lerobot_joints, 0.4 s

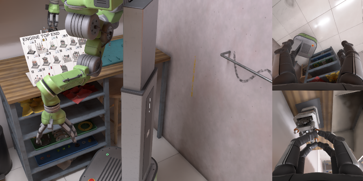R joints 23 31 52 32 67 -142 -96, 625 -375 1050, 15 14 -98, -68 73 0, 1, tips 19 -8 147, 18 9 147, -18 5 145, -18 -6 145. L joints 87 -61 92 76 129 136 -117, 96 469 924, 0 0 -100, 93 37 0, 126, tips 18 74 147, 18 -74 147, -18 -74 147, -18 74 147. Torso joints 742. Base. Camera -506 1272 1782, 26 -80 -54, -95 -32 2
{"right_j1.pos": 22.8, "right_j2.pos": 30.8, "right_j3.pos": 52.2, "right_j4.pos": 32.3, "right_j5.pos": 67.1, "right_j6.pos": -141.9, "right_j7.pos": -96.0, "right_grip.pos": 0, "right_thumb_x.pos": 18.9, "right_thumb_y.pos": -7.7, "right_thumb_z.pos": 146.7, "right_index_x.pos": 18.4, "right_index_y.pos": 8.8, "right_index_z.pos": 146.5, "right_middle_x.pos": -18.4, "right_middle_y.pos": 5.5, "right_middle_z.pos": 145.4, "right_ring_x.pos": -18.4, "right_ring_y.pos": -5.9, "right_ring_z.pos": 145.3, "left_j1.pos": 87.2, "left_j2.pos": -61.2, "left_j3.pos": 91.9, "left_j4.pos": 76.2, "left_j5.pos": 128.9, "left_j6.pos": 136.3, "left_j7.pos": -116.6, "left_grip.pos": 100, "left_thumb_x.pos": 18.4, "left_thumb_y.pos": 74.0, "left_thumb_z.pos": 146.6, "left_index_x.pos": 18.4, "left_index_y.pos": -74.1, "left_index_z.pos": 146.5, "left_middle_x.pos": -18.4, "left_middle_y.pos": -74.1, "left_middle_z.pos": 146.5, "left_ring_x.pos": -18.4, "left_ring_y.pos": 74.1, "left_ring_z.pos": 146.5, "t1.pos": 742.2, "forward.pos": 0.0, "left.pos": 0.0, "turn_left.pos": 0.0}

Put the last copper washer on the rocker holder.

{"right_j1.pos": 23.8, "right_j2.pos": 34.6, "right_j3.pos": 48.0, "right_j4.pos": 31.6, "right_j5.pos": 65.6, "right_j6.pos": -139.9, "right_j7.pos": -98.7, "right_grip.pos": 0, "right_thumb_x.pos": 18.5, "right_thumb_y.pos": 0.6, "right_thumb_z.pos": 142.9, "right_index_x.pos": 18.4, "right_index_y.pos": -4.4, "right_index_z.pos": 140.0, "right_middle_x.pos": -18.4, "right_middle_y.pos": -4.4, "right_middle_z.pos": 140.9, "right_ring_x.pos": -18.4, "right_ring_y.pos": 4.7, "right_ring_z.pos": 140.7, "left_j1.pos": 87.2, "left_j2.pos": -61.2, "left_j3.pos": 91.9, "left_j4.pos": 76.2, "left_j5.pos": 128.9, "left_j6.pos": 136.3, "left_j7.pos": -116.6, "left_grip.pos": 100, "left_thumb_x.pos": 18.4, "left_thumb_y.pos": 74.0, "left_thumb_z.pos": 146.6, "left_index_x.pos": 18.4, "left_index_y.pos": -74.1, "left_index_z.pos": 146.5, "left_middle_x.pos": -18.4, "left_middle_y.pos": -74.1, "left_middle_z.pos": 146.5, "left_ring_x.pos": -18.4, "left_ring_y.pos": 74.1, "left_ring_z.pos": 146.5, "t1.pos": 742.2, "forward.pos": 0.0, "left.pos": -0.1, "turn_left.pos": 0.0}
